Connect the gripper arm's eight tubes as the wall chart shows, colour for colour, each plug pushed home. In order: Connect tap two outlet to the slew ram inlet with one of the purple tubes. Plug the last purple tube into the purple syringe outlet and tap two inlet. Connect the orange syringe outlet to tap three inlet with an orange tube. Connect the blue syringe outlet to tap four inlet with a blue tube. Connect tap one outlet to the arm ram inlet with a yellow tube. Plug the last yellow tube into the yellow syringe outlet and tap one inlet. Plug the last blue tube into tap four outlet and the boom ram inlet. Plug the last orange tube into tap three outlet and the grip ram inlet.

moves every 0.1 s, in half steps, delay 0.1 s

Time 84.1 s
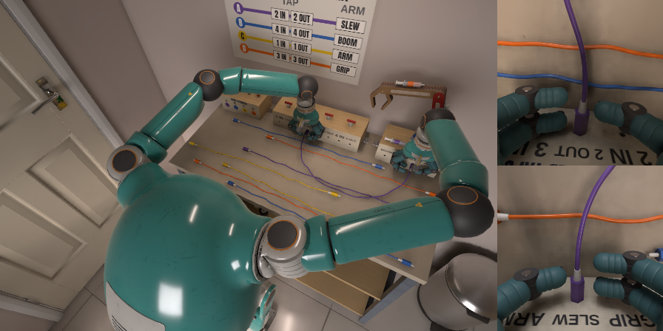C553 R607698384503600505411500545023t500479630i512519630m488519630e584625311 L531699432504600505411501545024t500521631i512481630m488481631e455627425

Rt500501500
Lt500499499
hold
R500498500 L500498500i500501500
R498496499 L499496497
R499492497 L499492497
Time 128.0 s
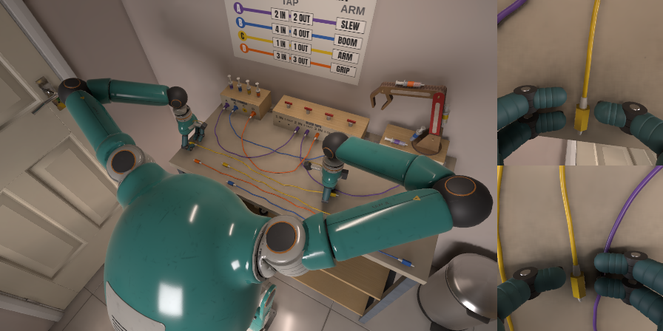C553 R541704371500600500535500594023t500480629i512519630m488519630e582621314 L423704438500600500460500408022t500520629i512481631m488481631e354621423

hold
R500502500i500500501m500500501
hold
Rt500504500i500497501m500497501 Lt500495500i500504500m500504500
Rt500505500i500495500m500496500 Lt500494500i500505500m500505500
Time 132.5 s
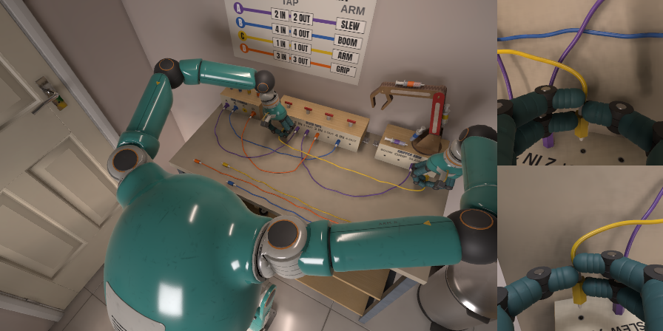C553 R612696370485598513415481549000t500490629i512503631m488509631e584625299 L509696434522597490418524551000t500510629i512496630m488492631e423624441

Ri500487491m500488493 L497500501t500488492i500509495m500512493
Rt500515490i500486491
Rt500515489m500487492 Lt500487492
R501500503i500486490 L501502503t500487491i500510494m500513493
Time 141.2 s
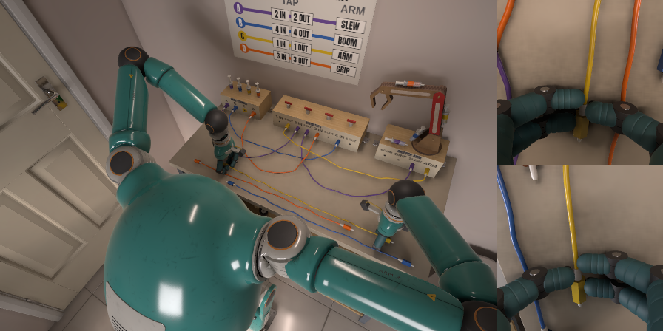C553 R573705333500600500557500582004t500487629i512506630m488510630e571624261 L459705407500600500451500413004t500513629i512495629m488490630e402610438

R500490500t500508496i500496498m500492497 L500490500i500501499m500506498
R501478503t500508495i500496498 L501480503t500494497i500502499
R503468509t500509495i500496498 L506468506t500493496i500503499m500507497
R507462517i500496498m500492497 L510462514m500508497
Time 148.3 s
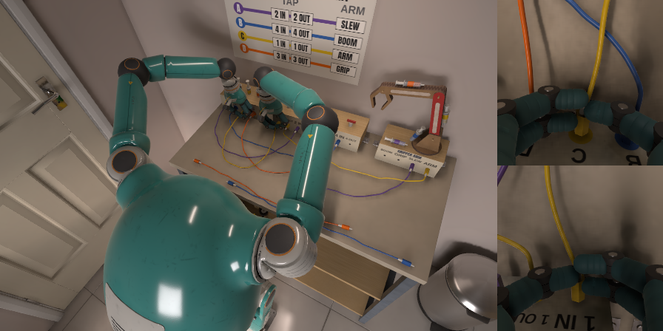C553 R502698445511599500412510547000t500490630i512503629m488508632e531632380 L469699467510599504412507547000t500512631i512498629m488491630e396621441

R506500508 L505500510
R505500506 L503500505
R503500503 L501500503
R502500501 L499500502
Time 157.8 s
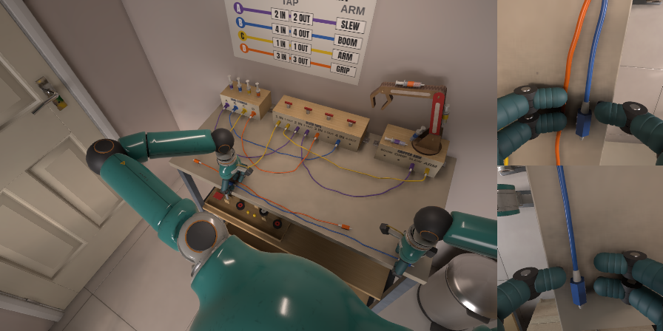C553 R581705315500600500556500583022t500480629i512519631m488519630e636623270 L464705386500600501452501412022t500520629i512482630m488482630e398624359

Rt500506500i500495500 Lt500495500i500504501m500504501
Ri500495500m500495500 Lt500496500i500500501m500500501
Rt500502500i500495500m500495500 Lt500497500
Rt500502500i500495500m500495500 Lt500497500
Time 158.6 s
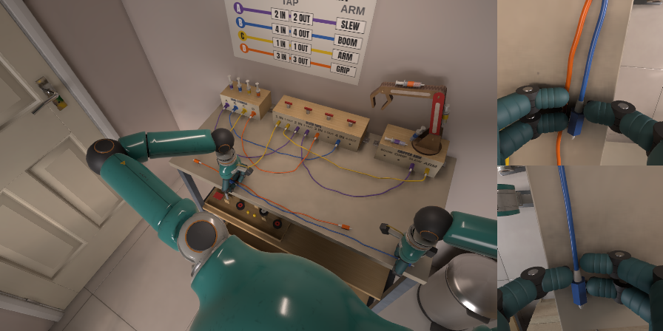C553 R581705315500600500556500583008t500485629i512508631m488513631e636623270 L464705387500600501452501412012t500511629i512483630m488483630e398624359

Rt500510495i500495496m500492496 Lt500497500
Rt500515491i500491493m500487493 Lt500497500
Rt500512493i500492495 Lt500499499i500502500m500502500
Rt500509496i500494497m500491496 Lt500499498i500503500m500503500
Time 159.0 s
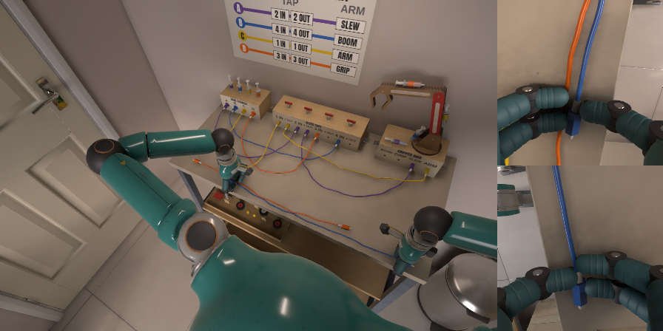C553 R581705315500600500556500583001t500490627i512505629m488510630e636623270 L464705387500600501452501412009t500508630i512483630m488483630e398624359

Rt500505498i500497499m500493498 L497506497
R500490500t500503499i500498499m500495498 L497496497
R500478500t500501500i500499500m500496499 L497486497
R502468507 L505470506
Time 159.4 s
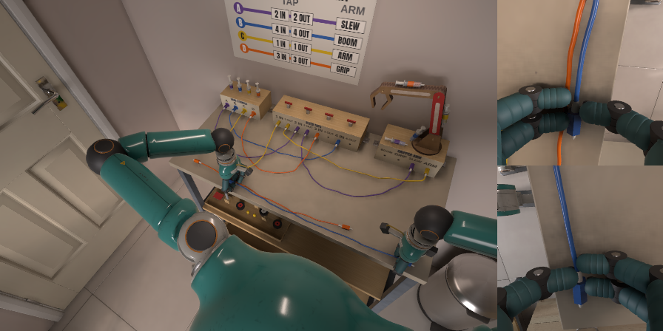C553 R581704315500600500556500583001t500490628i512505630m488511631e636622270 L463704386500600500452500412007t500508628i512485630m488484630e398624359

R507462517 L510462514t500498499i500502499m500503499
R511468524 L516468522
R513478527e494488506 L518478522t500497498i500502499m500504498
R507490517e494488506 L512488514t500496498i500502499
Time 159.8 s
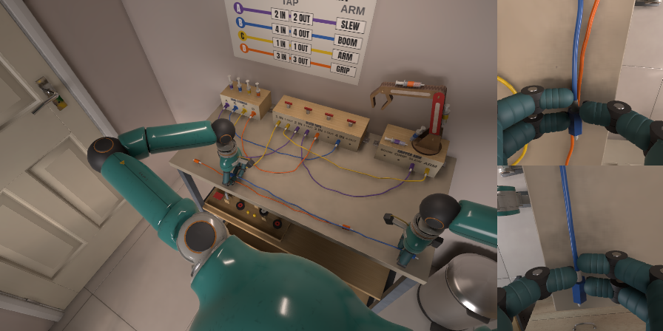C553 R582697319500600500556500583002t500489629i512506631m488510631e635619269 L466698389500600500452500412006t500508628i512487629m488485630e399623360

Re497496503 L505496506i500502499m500504498
R500500500 Lt500495497i500502499m500505498
Li500503499
R501498504500496500500 L504498501500502500500t500494496m500506498
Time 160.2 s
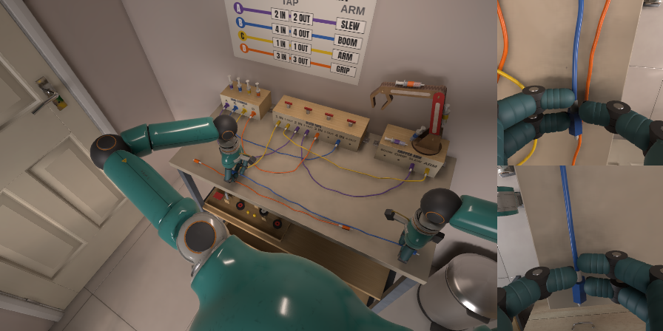C553 R583696320500600500556500583002t500489629i512506631m488510631e635618269 L467697391500600500452500412005t500508629i512488629m488485630e400623361

R502490521501484503500 L526490504500518500500i500504499
R501484542505468506500 L556480507501536498500t500493495m500507497
R501484565506454506500 L589482511501550498500t500492495i500504498
R502488580508446507500t500503499 L609488513503554499500i500505498m500508497e590474566
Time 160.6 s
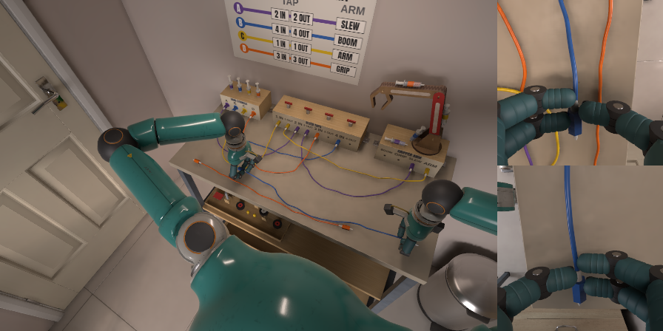C553 R583694326497600502541499591002t500489629i512506631m488510631e634618271 L475694392501600500437501422004t500508629i512488629m488485630e404622365

R502492587510444507500 L619492514503556499500t500491494m500509496
R503494585513442506500 L619492514503556499500i500506497
R502494587515442505500m500496498e487514542 L620494512501556498500t500490493m500510496
R502494587515442505500i500497498e484512543 L620494512501554498500t500489493i500506497
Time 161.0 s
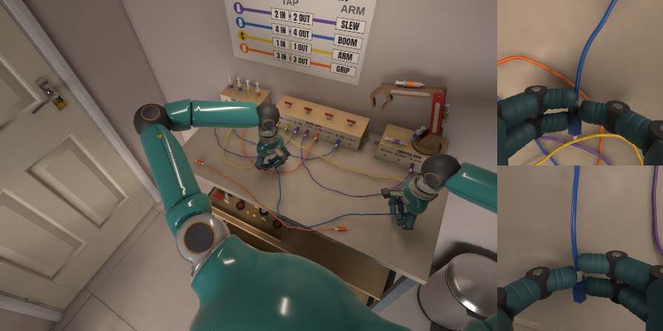C553 R583692345490599507500493600002t500489629i512506631m488510631e632621280 L501692395501600501411501455003t500507629i512489629m488485630e426617379

R502494589518442503500 L619494514503554499500t500489492i500506497m500511495
R502494589518442503500 L619494514503554497500t500488492i500507497
R502496587518442502500 L619496514503554497500t500488491i500507496m500512494e613506514
R502496587520442502500 L619494514503556497500t500487490i500508496
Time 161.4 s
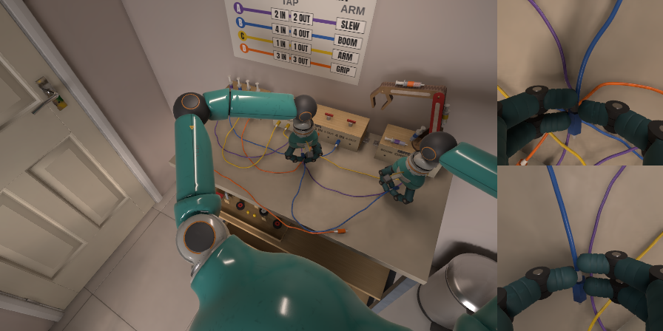C553 R583690364482598513459481589002t500489629i512506631m488510631e629625289 L527691398503600500400503494003t500507630i512490629m488485630e450617386

R504502583521444500500 L619496514503556499500m500513494
R503508578521446498500 L615502513503556499500t500486490i500508496
R501520565520454498500e476524537 L595518513503550497500t500486489m500514493
R500528546515464498500 L567532513505542497500t500485488i500509495
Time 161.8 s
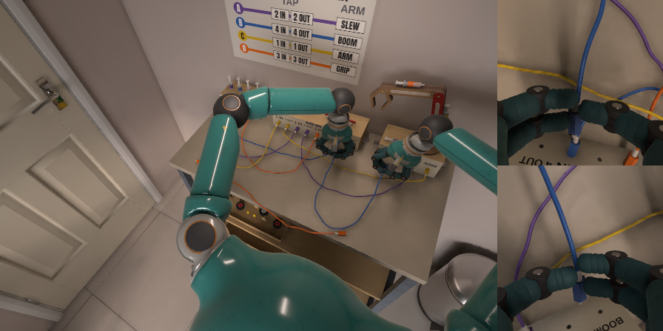C553 R583691382475595518428469562002t500489629i512506630m488510631e623632300 L552691401504600500406503535002t500507630i512491629m488485630e475621387

R499524529511476499500i500498499 L539530510504530499500t500484488m500515493
R501518517507484498500 L523520507503518499500t500485488e523510494
R502510507504492499500 L510510503501508498500t500487490i500507496m500512494
Li500507497m500513494
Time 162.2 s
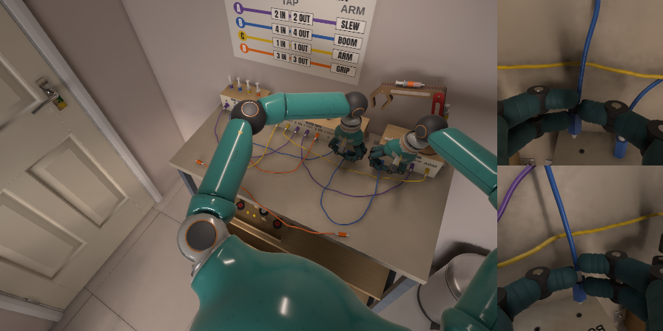C553 R584696388473594520418466547002t500489629i512506631m488510631e620636304 L560697403505600501415503553002t500507630i512491629m488485631e486626385

hold
L499500502
hold
R501500503 L499500502
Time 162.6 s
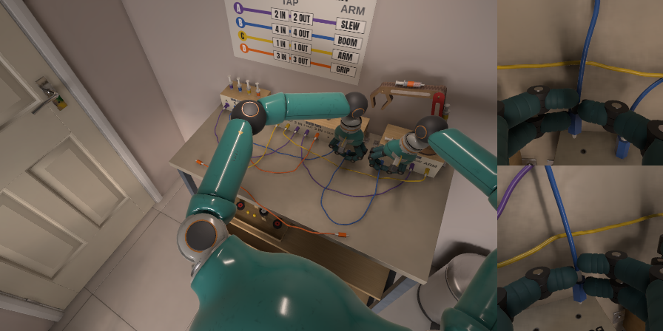C553 R583696388472594521418466547002t500489629i512506631m488510631e621637304 L560697403505600501415504553002t500507630i512491629m488485631e486626385

R504502508505504497500 L500504513
R506506514508506496500 L502508526498498499500
R510508516508506496500 L504508528
R508506515506504495500 L505506525500498500500
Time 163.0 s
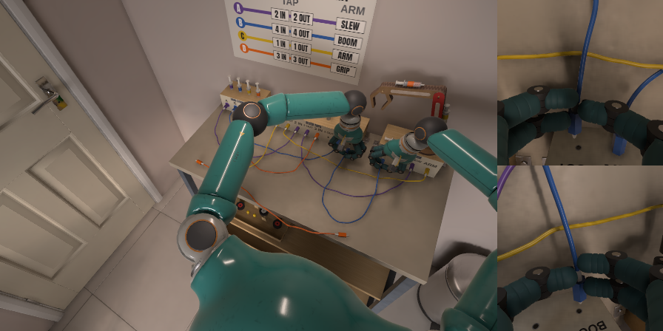C553 R585697390475594525419466548002t500489629i512506631m488510631e621637304 L561698406505600500415504552002t500507630i512491629m488485631e487628385

R507504511503504497500 L505504516500498500500
R505500510 L505502512
R506500508 L505500510
R504500508 L506500508
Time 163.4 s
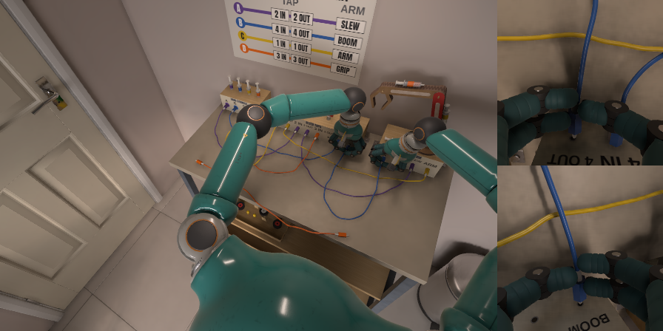C553 R586697393477593527420466549002t500489629i512506631m488510631e620637305 L562699410505600500414504551002t500507630i512491629m488485631e489630385

R504500508 L506500508
R505500510i500497498 L505500510t500485489i500509495m500514493
R506500508t500504498m500496498 Lt500484487i500510494m500516492
Ri500496498m500495498 Lt500482485i500511493m500517491
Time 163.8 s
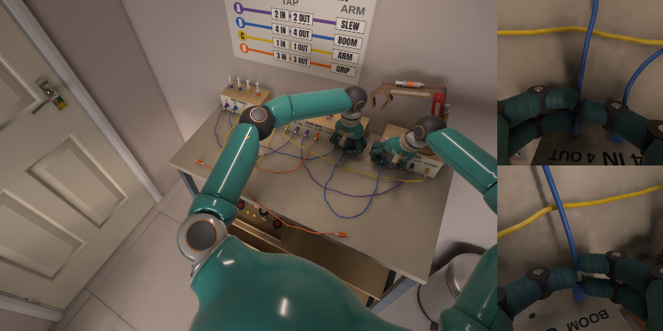C553 R587697394477593527420466549002t500489629i512506631m488509631e619638306 L562699410505600500414504551002t500507630i512491629m488485631e491631384

Rt500505498
Rt500505497i500496497m500495497
R505502506t500506497i500495497m500494497 L504500508i500511493
R506502508 L505500510
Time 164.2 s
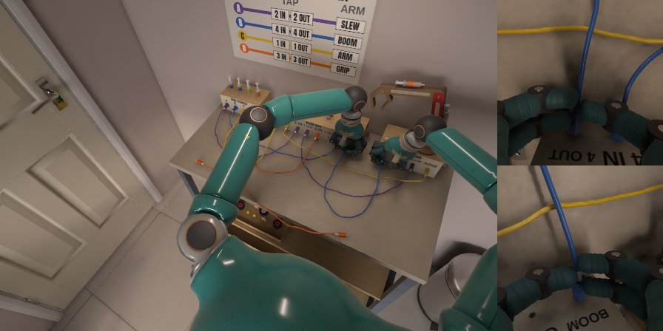C553 R587697394477593527420466549001t500489629i512505631m488509631e619638306 L562699411505600500414504551002t500507630i512491629m488485631e491631384

R508502513t500507496m500493496 L506500514
R510502516i500494497 L509500518
R512500516t500508496i500494496m500492496 L511500520
R512500516
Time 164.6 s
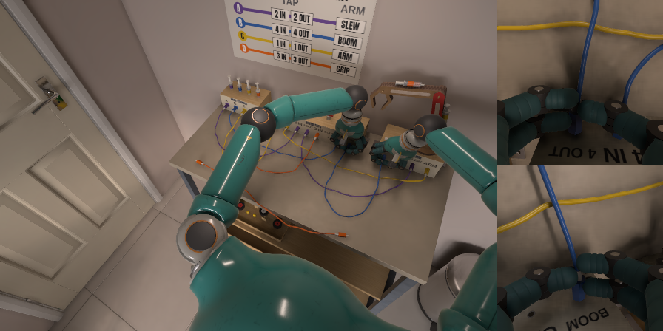C553 R587697395477594527420466549001t500489629i512505631m488509631e618638307 L563699411505600500414504551001t500507631i512491629m488486631e492631384

Rt500509495i500493496m500491495 L505502512
R505500506 L501500509
R502500501t500510494i500492495 L499502504
Rm500490495
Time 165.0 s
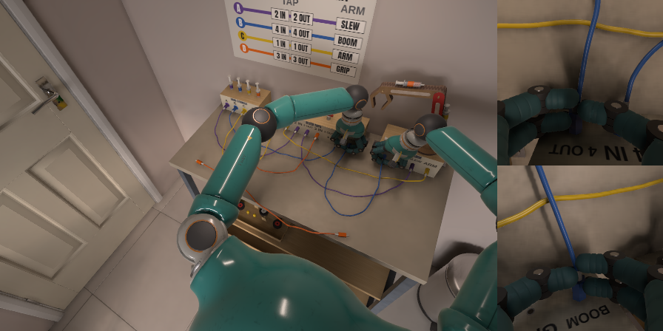C553 R587697395477593527420466549000t500490629i512504631m488509631e618638307 L563699412505600500414504551001t500507631i512491629m488486631e492631383

R502500501t500511493m500490494
Ri500491494m500489494
Rt500512492
Rm500489493
Rt500507495i500497496m500493495 Lt500487489i500508495m500514493
R500500500t500497499i500507499m500503498 Lt500497495i500503499m500508497
Rt500490501i500514500m500509499 Lt500504498i500498501m500504499
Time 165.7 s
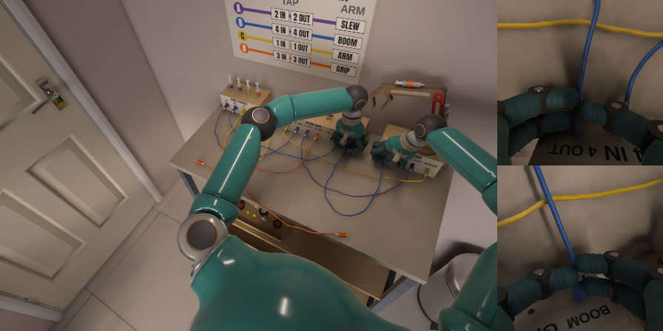C553 R588698395477593527420466549000t500490629i512505630m488510631e618638306 L563699412505600500414504551002t500507631i512491629m488486631e492631384

Rt500489502i500514500m500510499 Lt500505499i500498502m500503500
Rt500491501m500508501 L497500503t500505499i500498501m500503500
Rt500497500 Lm500503500
Ri500501500 Lt500503500m500504500
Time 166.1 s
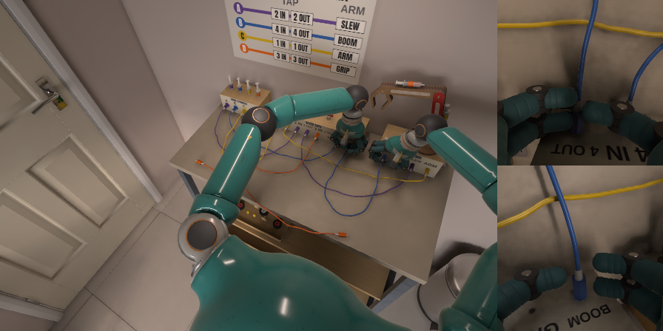C553 R588697395477593527420466549022t500479630i512519630m488519630e619638306 L564699412505600500414504551006t500511629i512489631m488487631e492631384

Lt500503501m500504499
R498498499
L497500503m500504498
R498492499 L496496501
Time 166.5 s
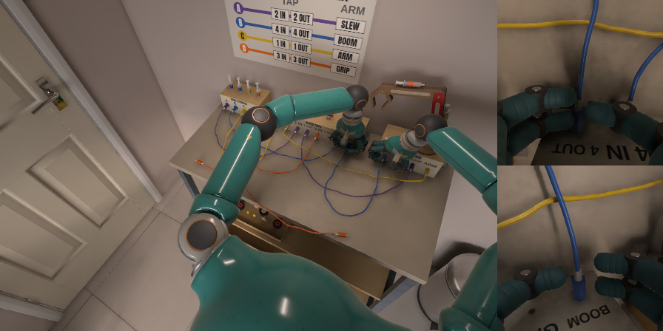C553 R587697395477593527420466549023t500480630i512519630m488520631e619638306 L564698411505600500414504551007t500512629i512489631m488488632e492631384

R497486497 L494488500m500505498
R494476492 L491478495t500500501m500505497
R492470487 L485468489500498500500t500499500e482470503
R486474479498504499500 L464468474500488500500t500498500m500501499
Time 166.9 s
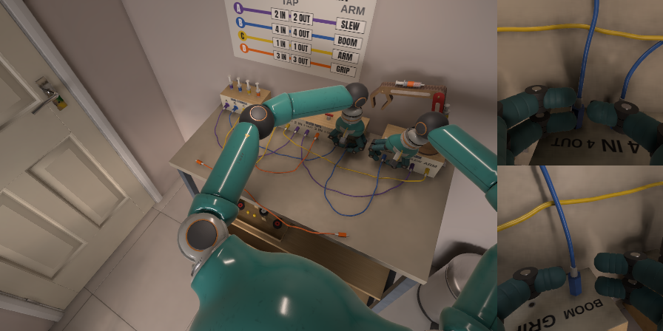C553 R587694394477593527420466549023t500480630i512519630m488520631e619637306 L562695411505600500414504551007t500514630i512489631m488491630e491630384

R480484469496510501500 L438474464497476501500m500498501
R473488458493516502500e515478479 L409484470497466501500m500497501
R469486453491520503500e513472479 L388490482497460501500
R466490448489524503500e510474482 L377498497497458501500
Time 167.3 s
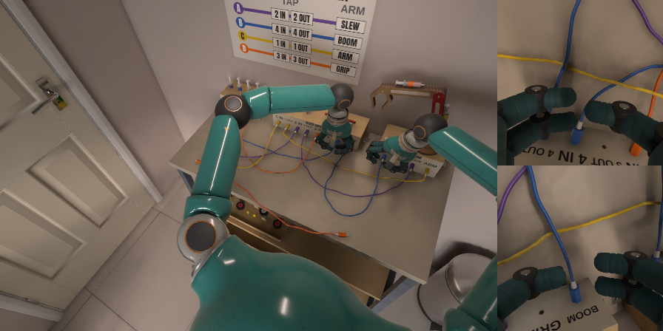C553 R582690386479594526425467557023t500480630i512519630m488520631e622632302 L547691405504600501406504534006t500512630i512489631m488490630e476622387

R465494449487528502500e507474483 L377500510497458501500
R466506448485530502500 L376508514495458503500
R465502449485532502500 L380506517496460501500e393496486
R466506448485534502500 L378506514497460501500e398498479
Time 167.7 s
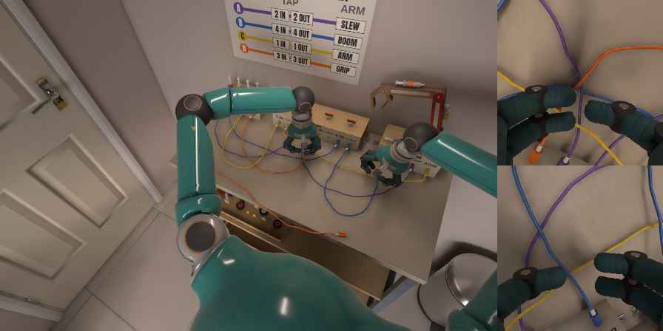C553 R575689375483596521439473574023t500480630i512519630m488520631e623627298 L521691406504600500400504503007t500512630i512489631m488489630e451619387

R465504449487534500500 L380504515499460502500e400498471
R466506448487534500500 L378506514497460501500e404504466
R465504449487534500500 L380506515497460501500e408508461
R465504449487534500500 L380506515497460503500e413510456
